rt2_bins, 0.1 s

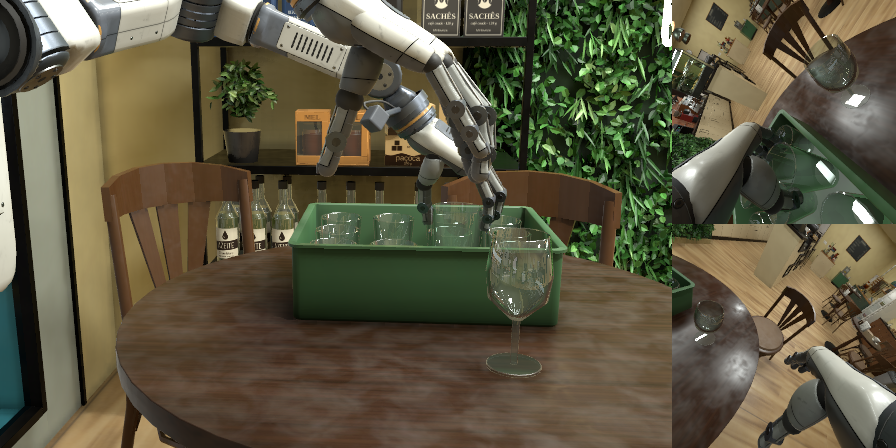R 440 53 1023, 0 0 -100, 100 0 0, 96, tips 15 -12 123, 21 106 124, 4 106 125, -13 107 122, -28 104 102. L 524 460 887, 6 23 -97, -97 24 0, 63, tips 15 -8 124, 21 -86 126, 4 -87 126, -12 -81 122, -28 -82 109. Camera 433 -523 1109, -8 97 -23, 100 8 0

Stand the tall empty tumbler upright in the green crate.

0 128 128 128 128 128 128 0 128 128 128 128 128 128 128 128 128 128 128 128 128 128 128 128 128 126 128 128 128 127 128 133 128 128 125 128 128 126 128 128 128 128 128 128 128
